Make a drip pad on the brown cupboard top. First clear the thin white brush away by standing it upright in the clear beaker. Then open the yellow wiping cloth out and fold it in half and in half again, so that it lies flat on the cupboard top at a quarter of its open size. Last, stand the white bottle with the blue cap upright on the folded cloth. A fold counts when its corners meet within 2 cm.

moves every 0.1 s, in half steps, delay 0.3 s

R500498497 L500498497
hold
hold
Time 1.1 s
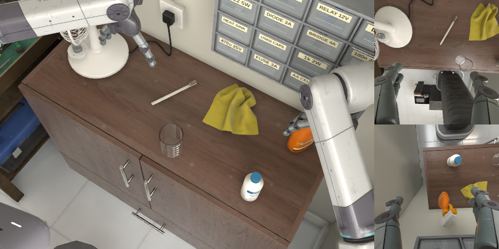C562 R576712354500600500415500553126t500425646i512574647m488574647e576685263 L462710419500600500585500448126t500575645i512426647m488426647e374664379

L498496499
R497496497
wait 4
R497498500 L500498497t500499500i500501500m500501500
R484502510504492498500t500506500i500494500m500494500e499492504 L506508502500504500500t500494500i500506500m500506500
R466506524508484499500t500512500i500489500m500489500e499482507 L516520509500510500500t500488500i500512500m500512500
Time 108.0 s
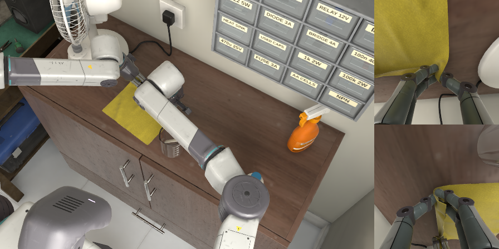C562 R489779417504598522434519427000t500493646i512504647m488504648e532718318 L460779444527593524439498580000t500508646i512495648m488495647e363696384

R484484476500496494500e497488500 L485484471501558520500
R484492476500498494500e497492500 L484490473500560516500
R483496477e496496502 L485494474499560513500
R483502477500502497500 L484500473497560513500
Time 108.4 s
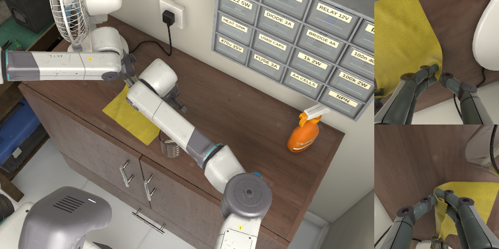C562 R486774413508597521439521424000t500493646i512504647m488504648e532715319 L457774439519597517473489596000t500508646i512496648m488495647e363693384

R486498477500502497500 L483498474498558511500
R484498476500500494500 L484498473498558511500e504496501
R484500476 L482500471498560511500
R481506476500502497500 L482504471499560510500
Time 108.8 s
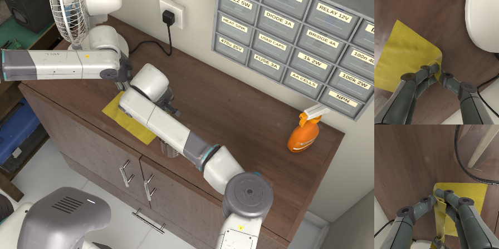C562 R482774409511597521440523424000t500493646i512504647m488504648e533714318 L454773434515598508517490598000t500508646i512496648m488495647e361693383

R483516474500502497500 L481516470498558509500
R481522476501500496500 L480518472498558506500
R484524476503500497500 L481520473498556506500e497506500
R486520477503500497500 L483518474499548504500e502502501
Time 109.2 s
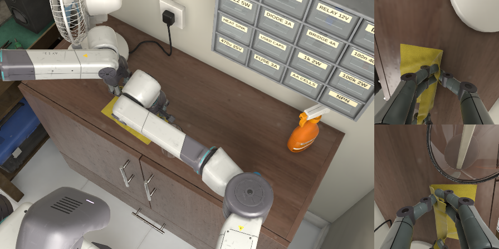C562 R479775405514597520440525424000t500493646i512504647m488504648e533715318 L450775428510599501556493582000t500508646i512496648m488495647e360694383

R487514481 L487514478499540504500
R491508486 L489508485499530502500
R494506489 L492504488499520502500
R498502493 L497502492
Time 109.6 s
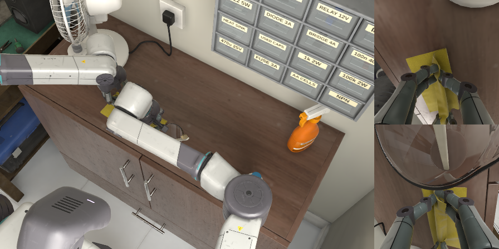C562 R476780401516596522441527424000t500493646i512504647m488504648e533718318 L446780423506600497583497556000t500508646i512496648m488495647e359695382

hold
hold
hold
R500496497501500498500
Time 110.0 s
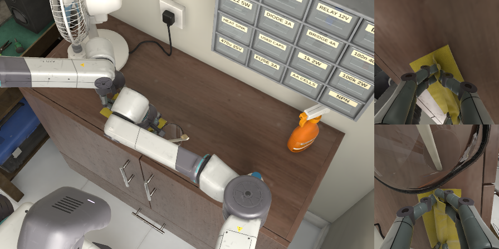C562 R474782399516596522441527424000t500493646i512504647m488503648e533718318 L444781421505600495589498545000t500508646i512496648m488495647e358695382

hold
hold
hold
hold
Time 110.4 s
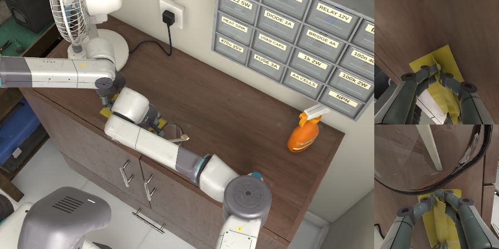C562 R474782399517596522441528424000t500493646i512504647m488503648e533718318 L445781421505600495589498545000t500508646i512496648m488495647e358695382

hold
R497498492 L500496497
R493498486
R492498482
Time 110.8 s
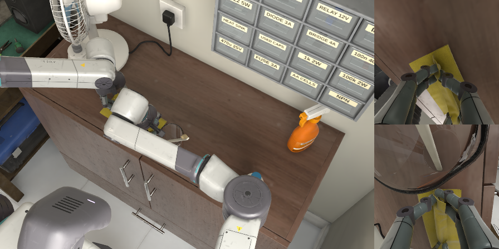C562 R474782399517596522441528424000t500493646i512504647m488503648e533718318 L445781421505600495589498545000t500508646i512496648m488495647e358695382

R492498482
R495498488
hold
hold
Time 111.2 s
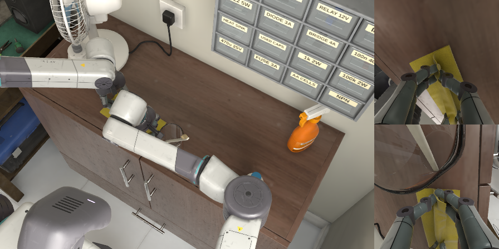C562 R473782397517596522441528424000t500493646i512504647m488503648e534719318 L445781421505600495589498545000t500508646i512496648m488495647e358695382

hold
hold
R509480514 L512484516
R520466528 L525472535
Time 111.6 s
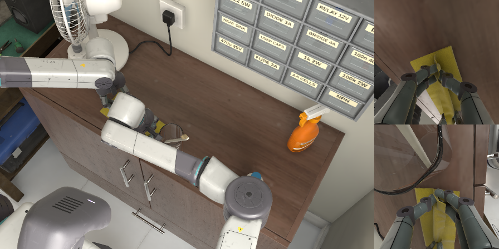C562 R472782396517596522441528424000t500493646i512504647m488503648e534719318 L445781421505600495589498545000t500508646i512496648m488495647e358695382

R530462542 L536474547500492500500
R534474546 L537486548500482500500e557492520
R534486546 L536498550503474500500e560496520
R536494544 L535506549503470500500e561500518
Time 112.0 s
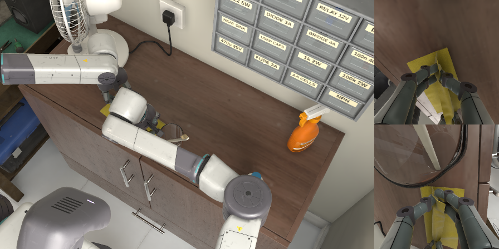C562 R475778400517596522441528424000t500493646i512504647m488503648e533716318 L448778426505600495589498546000t500508646i512496648m488495647e364694384

R529498536 L527510536501474498500
R520498523 L520506523501480498500
R511498509 L509502511
L503498503502496501500
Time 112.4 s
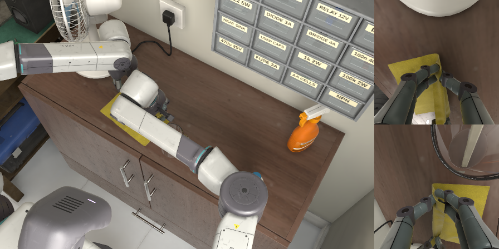C562 R482776411517596522441528424000t500493646i512504647m488504648e529715319 L455779437506600496579498561000t500508646i512496648m488495647e374694388

hold
hold
L500496497
hold
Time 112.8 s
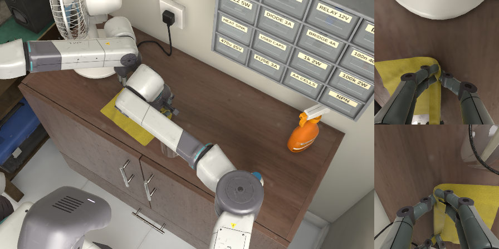C562 R484776413517596522441528424000t500493646i512504647m488504648e528715320 L457780439506600497575498567000t500508646i512496648m488495647e377694388

R494494489 L495494490500504500500
R483490474 L484490478500514500500
R470486461e508494499 L475486468500520500500
R464486453e508492499 L470484461500524500500
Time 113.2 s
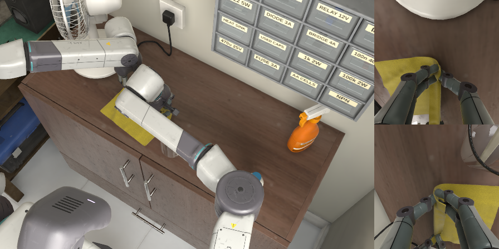C562 R484776413517596522441528424000t500493646i512504647m488504648e529715320 L457780439506600497575498566000t500508646i512496648m488495647e376694388

R464490450 L469488460500524500500
R467494453 L472490462500522500500
R470504458 L474496466500518500500e474500490
R475512468 L478500473500512500500e482498493
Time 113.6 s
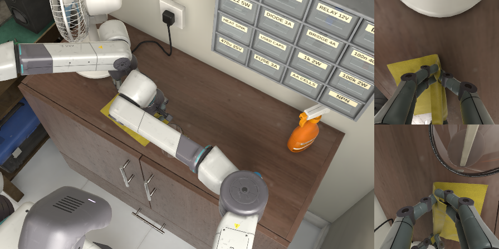C562 R478774405517596523441528424000t500493646i512504647m488504648e532714319 L452778433506600496584497555000t500508646i512496648m488495647e368694386

R483518474 L483506477
R487520481 L489510482
R492524485 L491512486
R492524488 L492512488
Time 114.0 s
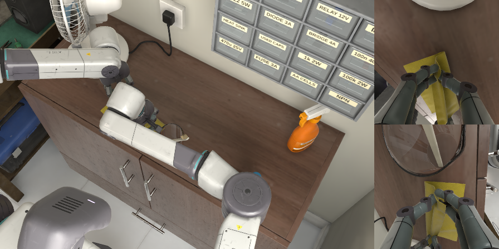C562 R472776398517596522441528425000t500493646i512504647m488503648e532715318 L447778427505600496589497545000t500508646i512496648m488495647e361694383

R495516490 L495508490
hold
hold
L500496497
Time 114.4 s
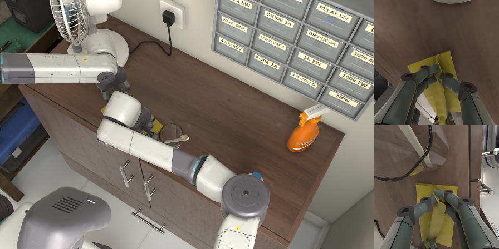C562 R470782396517596522441528424000t500493646i512504647m488503648e532718318 L445781424505600496589497545000t500508646i512496648m488495647e360695383

hold
hold
hold
hold
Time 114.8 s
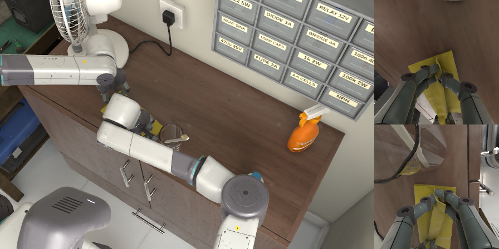C562 R469782395517596522441528424000t500493646i512504647m488503648e532718318 L445781424505600496589497545000t500508646i512496648m488495647e360695383

hold
hold
hold
hold
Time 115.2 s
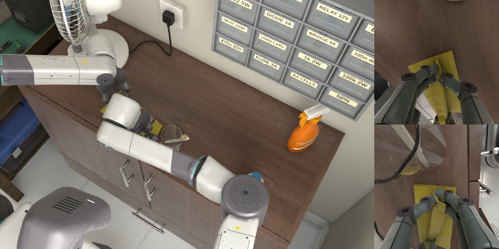C562 R469782395517596522441528424000t500493646i512504647m488503648e532718318 L445781424505600496589497545000t500508646i512496648m488495647e360695383

hold
hold
hold
hold
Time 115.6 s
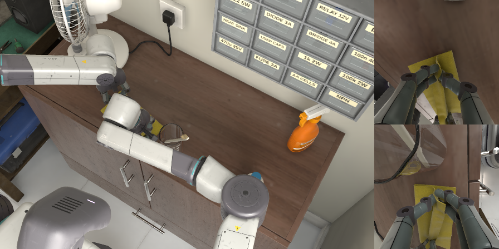C562 R469782395517596522441528424000t500493646i512504647m488503648e532718318 L445781424505600496589497545000t500508646i512496648m488495647e360695383

hold
hold
hold
hold
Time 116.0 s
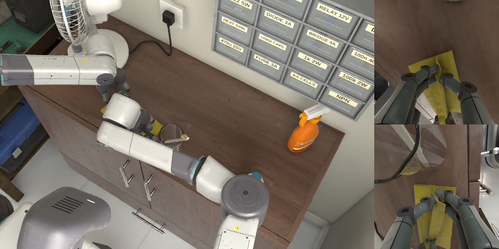C562 R469782395517596522441528424000t500493646i512504647m488503648e532718318 L445781424505600496589497545000t500508646i512496648m488495647e360695383

hold
hold
hold
hold
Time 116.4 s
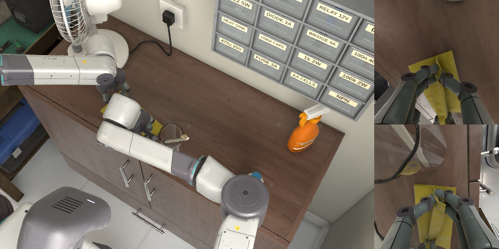C562 R469782395517596522441528424000t500493646i512504647m488503648e532718318 L445781424505600496589497545000t500508646i512496648m488495647e360695383

hold
hold
hold
hold
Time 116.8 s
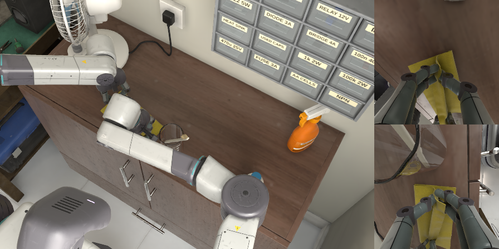C562 R469782395517596522441528424000t500493646i512504647m488503648e532718318 L445781424505600496589497545000t500508646i512496648m488495647e360695383

hold
hold
hold
hold
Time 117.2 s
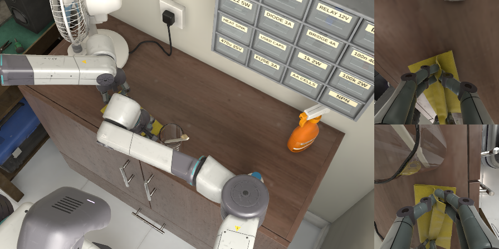C562 R469782395517596522441528424000t500493646i512504647m488503648e532718318 L445781424505600496589497545000t500508646i512496648m488495647e360695383

hold
hold
hold
hold
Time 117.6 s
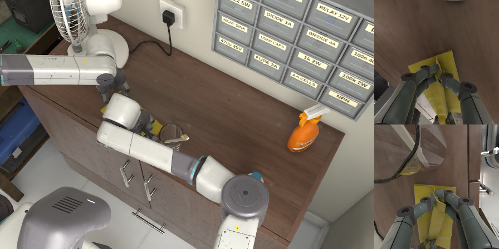C562 R469782395517596522441528424000t500493646i512504647m488503648e532718318 L445781424505600496589497545000t500508646i512496648m488495647e360695383

hold
hold
hold
hold
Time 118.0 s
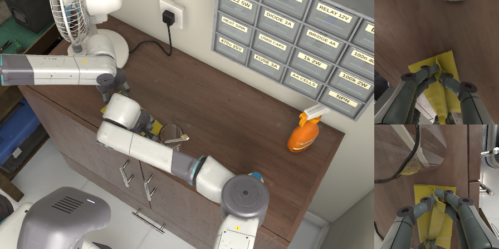C562 R469782395517596522441528424000t500493646i512504647m488503648e532718318 L445781424505600496589497545000t500508646i512496648m488495647e360695383

hold
hold
hold
hold
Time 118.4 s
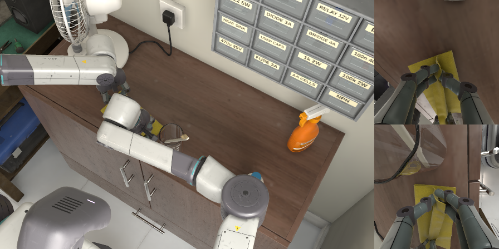C562 R469782395517596522441528424000t500493646i512504647m488503648e532718318 L445781424505600496589497545000t500508646i512496648m488495647e360695383

hold
hold
hold
hold
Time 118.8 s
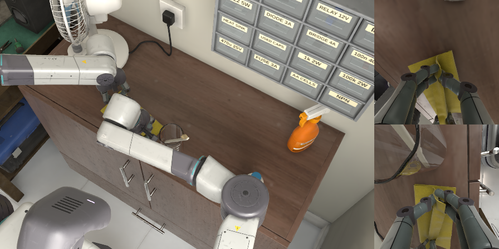C562 R469782395517596522441528424000t500493646i512504647m488503648e532718318 L445781424505600496589497545000t500508646i512496648m488495647e360695383

hold
hold
hold
hold
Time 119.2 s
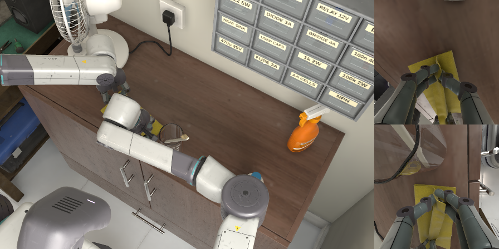C562 R469782395517596522441528424000t500493646i512504647m488503648e532718318 L445781424505600496589497545000t500508646i512496648m488495647e360695383

hold
hold
hold
hold
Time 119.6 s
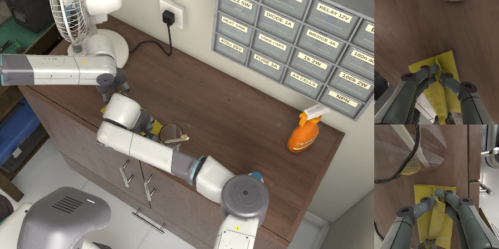C562 R469782395517596522441528424000t500493646i512504647m488503648e532718318 L445781424505600496589497545000t500508646i512496648m488495647e360695383

hold
hold
hold
hold
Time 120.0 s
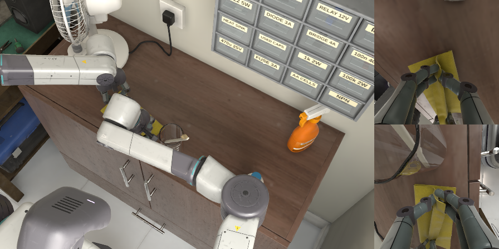C562 R469782395517596522441528424000t500493646i512504647m488503648e532718318 L445781424505600496589497545000t500508646i512496648m488495647e360695383

hold
hold
hold
hold
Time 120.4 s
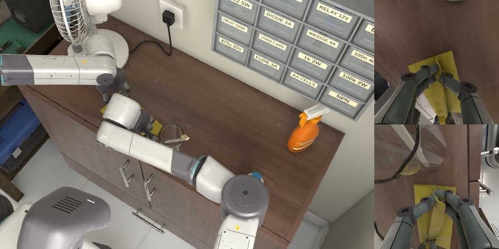C562 R469782395517596522441528424000t500493646i512504647m488503648e532718318 L445781424505600496589497545000t500508646i512496648m488495647e360695383

hold
L497496495
Ri500492497 L497496492
Rt500507497i500497498m500495497 L497494492t500495497i500504497m500503498
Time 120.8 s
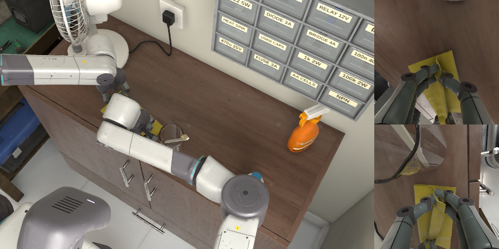C562 R469782395517596522441528424000t500493646i512504647m488503648e532718318 L445781424505600496589497545000t500508646i512496648m488495647e360695383

R501494498t500498498i500505499m500505498 Lt500503499i500495498m500495499
Rt500491499i500511500m500511499 L500494497t500508499i500489498m500490499
R498494496t500490500i500511500m500512499 L500494497t500509500i500488499m500490500
R487492481 L492490488i500492500
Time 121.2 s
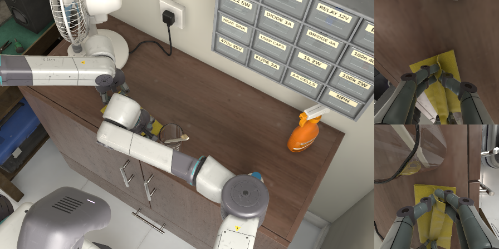C562 R469782395517596522441528424000t500493646i512504647m488504648e532718318 L444781423505600496589497545000t500508646i512496648m488495647e359695382

R475486468t500497500i500503500m500504500 L483486477t500502500m500498500
R470480461 L477482469500498500500t500506500i500494501m500494500
R469478462 L475478468500494500500t500510500i500490501m500490500
R477474469507502501500 L483472477499484502500i500491500
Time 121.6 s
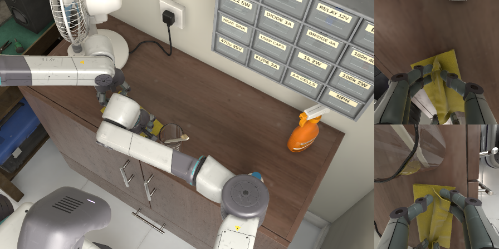C562 R468781393517596522441528424014t500484646i512515646m488515646e532718318 L443780422505600496589497545014t500516645i512485646m488485647e356696381

R484470476513502501500 L492468488500472503500
R487462478518502500500 L497462492500458503500e495486496
R484456476521502500500e513480498 L497454492500448503500t500501500
R481450470526502501500 L497448492499440502500
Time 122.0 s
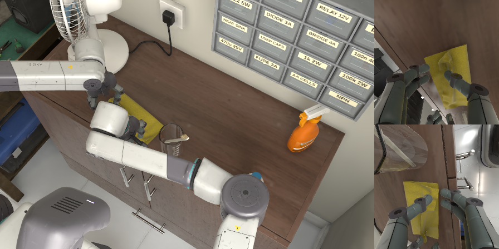C562 R462776387517595526440531426015t500483645i512515646m488516646e533717318 L439775417505600496585498552032t500525645i512476647m488476647e350696378

R481450470528500501500 L499450489499440502500
R485466468531502501500 L509468489499438504500
R495480469537502500500 L522484490499438504500
R499488470541502501500 L532494491499438504500
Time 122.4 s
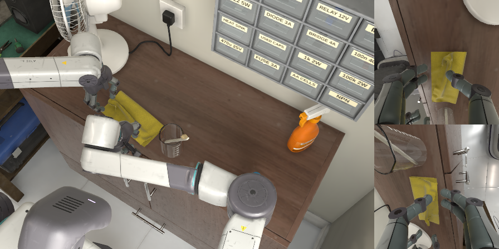C562 R459767382517590541439542433015t500483645i512515646m488516646e536713317 L438766416505600498559499581034t500526645i512475646m488475647e348693376

R501492469543502503500 L533496489500438503500e531482513
R499492467543504503500 L532498488500438503500
R495492466544502501500 L532498488500436503500
R495492469543502500500 L529498488499438502500
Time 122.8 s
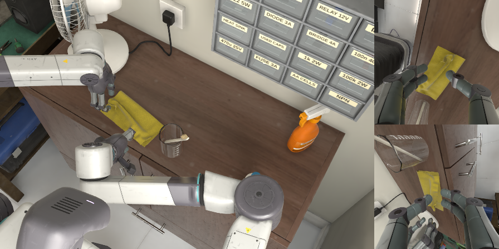C562 R457763377517576563438558447015t500483645i512515646m488516646e540712316 L443764414503600499519501598034t500526645i512475646m488475647e353691378

R498494469541502501500 L530498489499440502500e534486513
R503502466537504509500 L532498488500438503500e536484513
R512510465530504518500 L530500489500442503500e535484512
R524532463508500533500 L522506493502454501500
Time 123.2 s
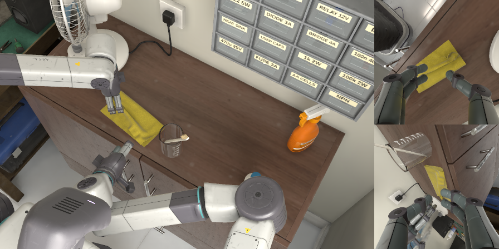C562 R456762371518553583437570468015t500483645i512515646m488516646e539714316 L449764413502600499474501597034t500526645i512475646m488475647e359688381

R534546464489496549500 L514506499502468501500
R541558462481496558500e603540428 L510508498500474500500
R540556463481496555500 L510506498500476500500
R535550466482494548500 L507506498500480500500
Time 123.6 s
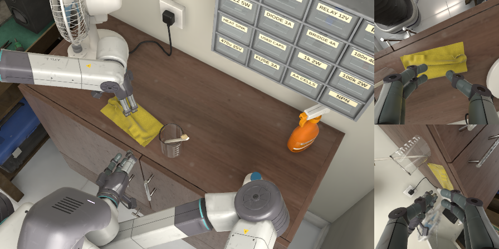C562 R459766364510544589424561478015t500483645i512515646m488516646e549720310 L454765411500600500441500580034t500526645i512475646m488475647e364686383

R528540471486496541500 L506504500500484500500
R520528480489496531500 L504502498500488500500
R513518488494498519500 L503500497500492500500
R508508494496498510500 L501500498500496500500
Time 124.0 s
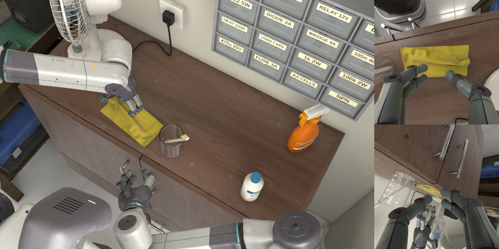C562 R467778357489555582408526470015t500483645i512515646m488516646e567727294 L456767412500600500429500570034t500526645i512475646m488475647e366686383

hold
hold
R500498497
L498496499
